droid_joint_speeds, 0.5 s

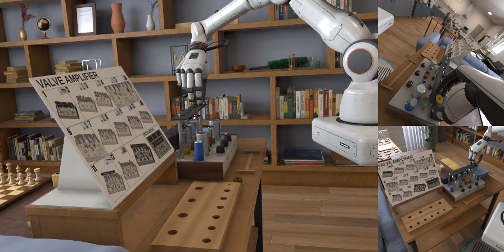R joints 53 42 68 -1 107 -156, 503 -404 992, 0 0 -100, 46 89 0, 36, tips 21 38 177, 34 95 178, 9 95 178, -14 57 93, -30 56 84. Torso joints 533. Base. Camera 699 1028 1178, -10 -98 -20, -99 12 -6

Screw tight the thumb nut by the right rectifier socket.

[0.00, 0.00, 0.00, 0.00, 0.00, 0.00, 0.86, 0.000, 0.018, 0.000, 0.000, -0.019, 0.000, 0.000, -0.018, 0.000, 0.000, 0.000, 0.000, 0.000, 0.000, 0.000, 0.000, 0.000, 0.000, 0.000]
